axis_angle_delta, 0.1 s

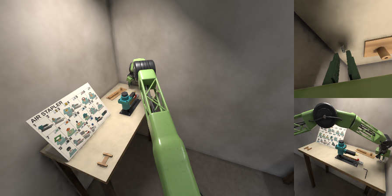R 1221 -145 27, 39 15 -91, -57 81 -11, 20. Base. Head -23 35. Camera 21 160 707, 75 -32 -57, -39 -92 0

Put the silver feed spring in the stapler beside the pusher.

position: 0.0 0.0 -0.4; gripper: 1.6
base: 0.0 0.0 0.0
